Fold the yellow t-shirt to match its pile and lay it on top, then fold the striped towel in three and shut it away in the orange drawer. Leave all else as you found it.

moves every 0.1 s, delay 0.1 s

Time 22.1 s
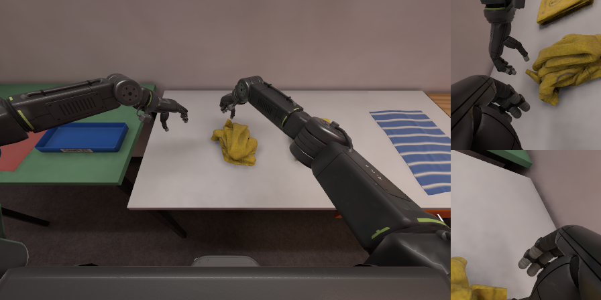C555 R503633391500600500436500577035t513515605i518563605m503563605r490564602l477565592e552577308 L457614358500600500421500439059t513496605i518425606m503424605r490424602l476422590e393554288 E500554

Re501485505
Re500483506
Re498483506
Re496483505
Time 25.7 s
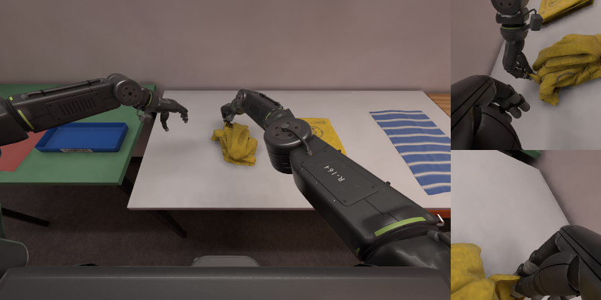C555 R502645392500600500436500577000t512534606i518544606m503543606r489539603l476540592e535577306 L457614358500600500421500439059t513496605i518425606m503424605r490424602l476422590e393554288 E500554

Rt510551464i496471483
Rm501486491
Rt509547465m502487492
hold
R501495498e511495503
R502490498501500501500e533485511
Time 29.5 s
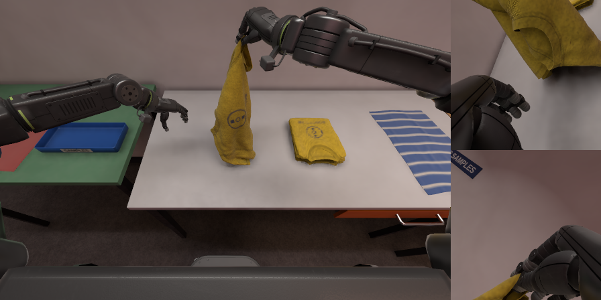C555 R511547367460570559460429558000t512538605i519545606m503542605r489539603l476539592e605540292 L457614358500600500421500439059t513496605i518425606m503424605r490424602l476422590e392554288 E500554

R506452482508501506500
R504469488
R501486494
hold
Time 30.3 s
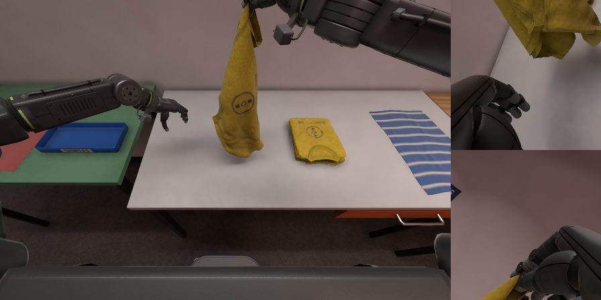C555 R513531362456562565465422552000t512538605i519545606m503542605r489539603l476539592e607538290 L457614358500600500421500439059t513496605i518425606m503424605r490424602l476422590e392554288 E500554

hold
hold
hold
hold
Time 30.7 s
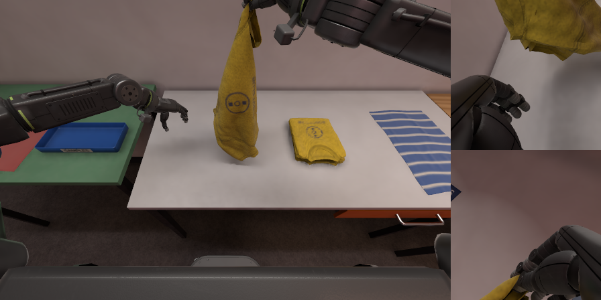C555 R513531362456562565465422552000t512538605i519545606m503542605r489539603l476539592e607538290 L457614358500600500421500439059t513496605i518425606m503424605r490424602l476422590e392554288 E500554

hold
hold
hold
hold
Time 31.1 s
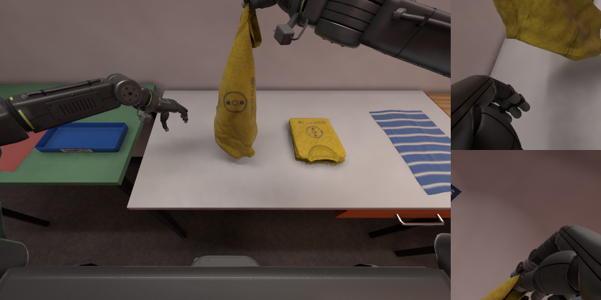C555 R513531362456562565465422552000t512538605i519545606m503542605r489539603l476539592e607538290 L457614358500600500421500439059t513496605i518425606m503424605r490424602l476422590e392554288 E500554

hold
hold
hold
hold
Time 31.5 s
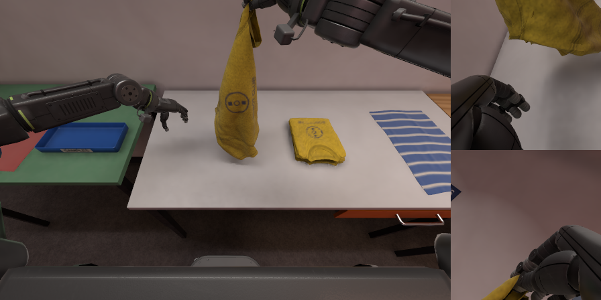C555 R513531362456562565465422552000t512538605i519545606m503542605r489539603l476539592e607538290 L457614358500600500421500439059t513496605i518425606m503424605r490424602l476422590e392554288 E500554

hold
hold
hold
hold
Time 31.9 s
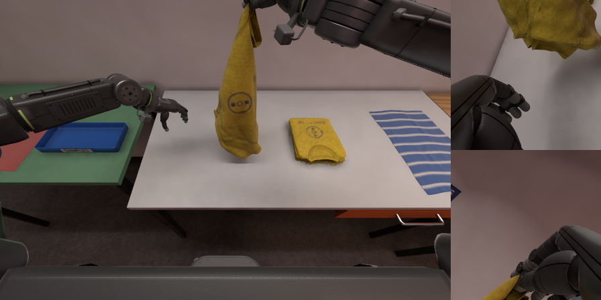C555 R513531362456562565465422552000t512538605i519545606m503542605r489539603l476539592e607538290 L457614358500600500421500439059t513496605i518425606m503424605r490424602l476422590e392554288 E500554

hold
hold
hold
hold
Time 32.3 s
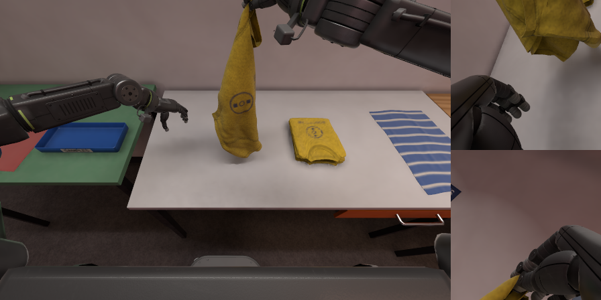C555 R513531362456562565465422552000t512538605i519545606m503542605r489539603l476539592e607538290 L457614358500600500421500439059t513496605i518425606m503424605r490424602l476422590e392554288 E500554

hold
hold
hold
hold
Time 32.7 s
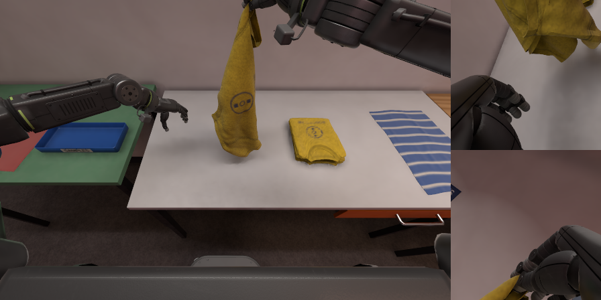C555 R513531362456562565465422552000t512538605i519545606m503542605r489539603l476539592e607538290 L457614358500600500421500439059t513496605i518425606m503424605r490424602l476422590e392554288 E500554

hold
hold
hold
hold
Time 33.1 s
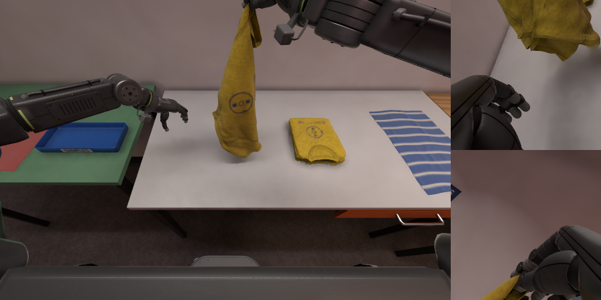C555 R513531362456562565465422552000t512538605i519545606m503542605r489539603l476539592e607538290 L457614358500600500421500439059t513496605i518425606m503424605r490424602l476422590e392554288 E500554

hold
hold
hold
hold
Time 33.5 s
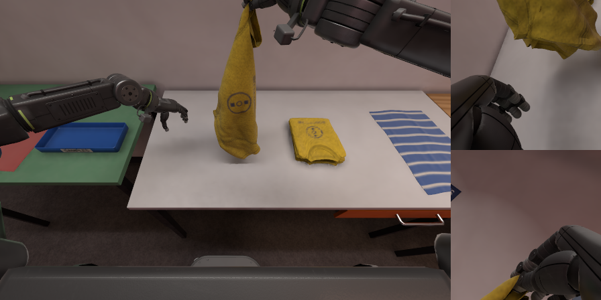C555 R513531362456562565465422552000t512538605i519545606m503542605r489539603l476539592e607538290 L457614358500600500421500439059t513496605i518425606m503424605r490424602l476422590e392554288 E500554

hold
hold
hold
hold
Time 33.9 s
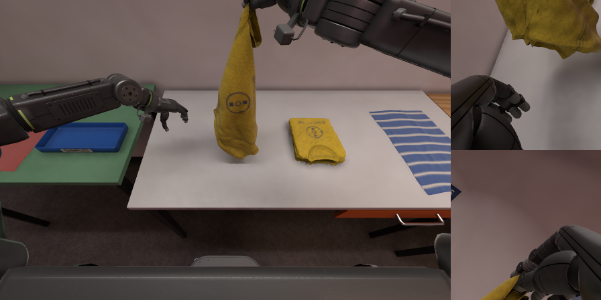C555 R513531362456562565465422552000t512538605i519545606m503542605r489539603l476539592e607538290 L457614358500600500421500439059t513496605i518425606m503424605r490424602l476422590e392554288 E500554

hold
R505499498501505500500 L487495496501498499500
R510499498501510500500 L473491494502497498500
R514499498501514500500 L462489493503496498500
R515499498501514500500 L460488492503495498500e481497476
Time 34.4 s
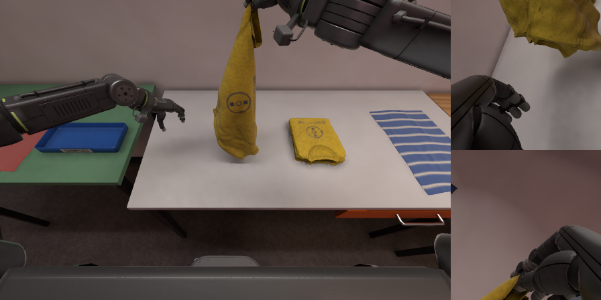C555 R515531362461562568469421554000t513538605i519545606m503543605r489539603l476539592e607538289 L451613357502600501422502437059t513496605i518425606m503424605r490424602l476422590e387554283 E500554

R515499499501514500500 L460488493502495498500e483495477
R516499500501515500500 L461489494502495498500
R516499500501515500500e497496502 L462489495502495498500
R516500499501515500500 L462489495502495498500
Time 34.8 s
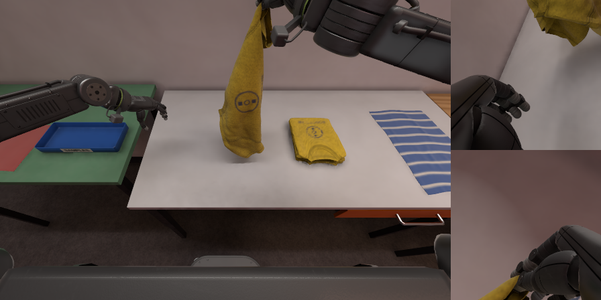C555 R521531363474561575479421557000t513538605i519545606m503543605r489539603l476539592e607538290 L437608355504600505427506432059t513496605i518425606m503424605r490424602l476422590e382553274 E500554

R516500499501515500500 L461488494502495498500
R516499499501515500500 L461488493502495498500
R516499500501515500500 L460488493502495498500
R516499500501515500500 L460487493502496498500
